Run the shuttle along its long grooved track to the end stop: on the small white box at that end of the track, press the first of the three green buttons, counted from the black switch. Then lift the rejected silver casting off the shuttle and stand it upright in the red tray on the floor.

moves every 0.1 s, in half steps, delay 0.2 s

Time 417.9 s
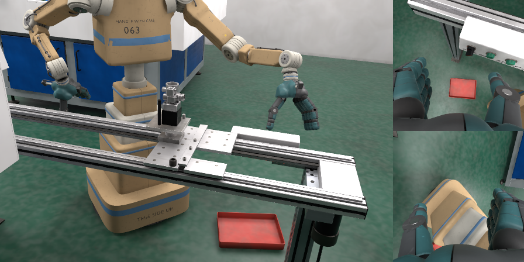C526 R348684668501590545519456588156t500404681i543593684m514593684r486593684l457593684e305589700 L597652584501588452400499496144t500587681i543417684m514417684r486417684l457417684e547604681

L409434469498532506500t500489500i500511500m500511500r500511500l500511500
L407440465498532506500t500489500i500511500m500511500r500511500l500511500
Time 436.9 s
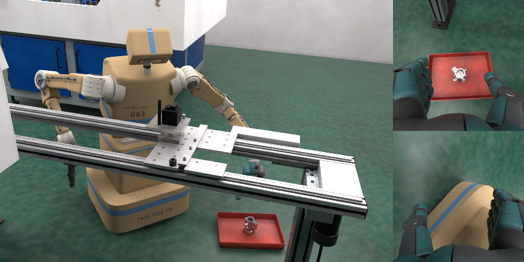C526 R348775669502590545519456588156t500404681i543593684m514593684r486593684l457593684e314657687 L585785642499578438400500503147t500586681i543414684m514414684r486414684l457414684e547695747

L500478506t500505499
hold
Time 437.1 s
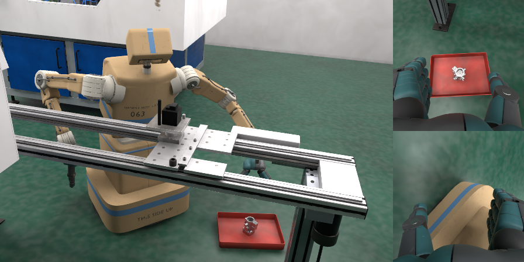C526 R348775669502590545519456588156t500404681i543593684m514593684r486593684l457593684e314658687 L585780644498578437400500503156t500592681i543410684m514410684r486410684l457410684e549690749

hold
hold
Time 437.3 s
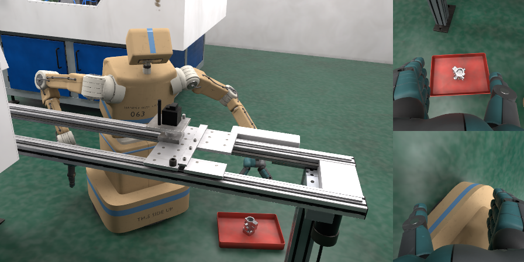C526 R348775669502589545519456588156t500404681i543593684m514593684r486593684l457593684e314658687 L585779644498578437400500503156t500595681i543407684m514407684r486407684l457407684e549689749

hold
hold
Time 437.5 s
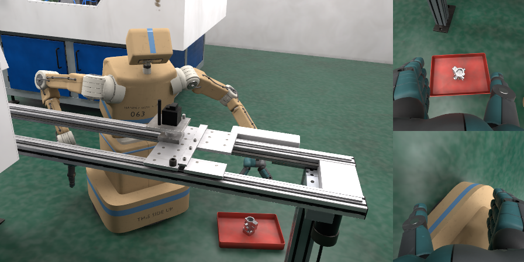C526 R348775669502589545519456588156t500404681i543593684m514593684r486593684l457593684e314658687 L585779644498578437400500503156t500597680i543407684m514407684r486407684l457407684e549689749

hold
hold
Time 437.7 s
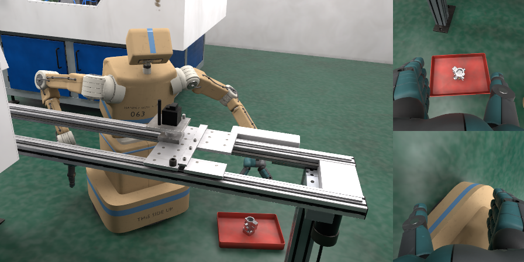C526 R348775669502589545519456588156t500404681i543593684m514593684r486593684l457593684e314658687 L585779644498578437400500503156t500597680i543407684m514407684r486407684l457407684e549689749

hold
hold
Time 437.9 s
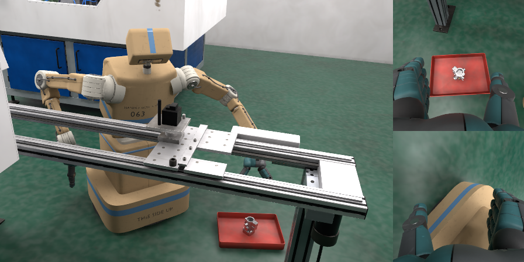C526 R348775669502589545519456588156t500404681i543593684m514593684r486593684l457593684e314658687 L585779644498578437400500503156t500597680i543407684m514407684r486407684l457407684e549689749

hold
hold
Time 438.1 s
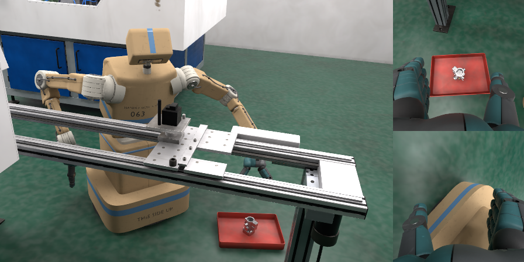C526 R348775669502589545519456588156t500404681i543593684m514593684r486593684l457593684e314658687 L585779644498578437400500503156t500597680i543407684m514407684r486407684l457407684e549689749

hold
hold
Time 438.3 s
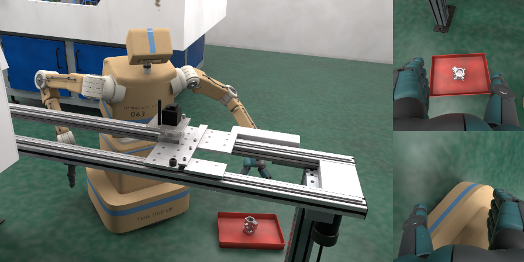C526 R348775669502589545519456588156t500404681i543593684m514593684r486593684l457593684e314658687 L585779644498578437400500503156t500597680i543407684m514407684r486407684l457407684e549689749

done
